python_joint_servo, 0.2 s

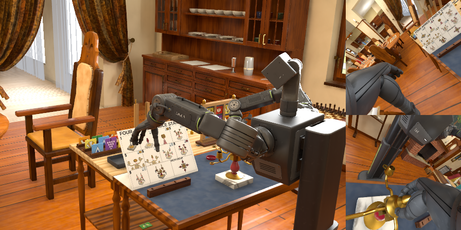R joints 111 52 -129 93 140 -75 -106, 442 -243 199, 0 -1 -100, -62 78 -1, 23, tips 12 21 105, 20 56 105, 5 58 105, -9 34 55, -18 33 50. L joints 52 126 -38 120 115 -58 6, 342 455 404, 0 0 -100, -100 0 0, 81, tips 13 10 103, 18 -89 104, 3 -90 105, -11 -90 102, -24 -88 86. Torso joints 761. Base. Camera -657 1361 918, 67 -69 -28, -71 -70 3
right.servo_j([1.940, 0.915, -2.244, 1.627, 2.446, -1.316, -1.858])
right.gripper.move(0.023)
right.move_thumb(0.012, 0.021, 0.105)
right.move_index(0.020, 0.056, 0.105)
right.move_middle(0.005, 0.058, 0.105)
right.move_ring(-0.009, 0.034, 0.055)
right.move_little(-0.018, 0.033, 0.050)
left.servo_j([0.908, 2.204, -0.664, 2.101, 2.001, -1.016, 0.110])
left.gripper.move(0.081)
left.move_thumb(0.013, 0.010, 0.103)
left.move_index(0.018, -0.089, 0.104)
left.move_middle(0.003, -0.090, 0.105)
left.move_ring(-0.011, -0.090, 0.102)
left.move_little(-0.024, -0.088, 0.086)
torso.move(0.761)
base.move(0.000, 0.000, 0.000)

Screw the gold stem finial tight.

right.servo_j([1.931, 1.145, -2.169, 1.833, 2.284, -0.996, -1.278])
right.gripper.move(0.006)
right.move_thumb(0.014, 0.032, 0.103)
right.move_index(0.019, 0.053, 0.104)
right.move_middle(0.005, 0.052, 0.104)
right.move_ring(-0.009, 0.034, 0.053)
right.move_little(-0.018, 0.034, 0.048)
left.servo_j([0.911, 2.205, -0.667, 2.103, 2.000, -1.015, 0.110])
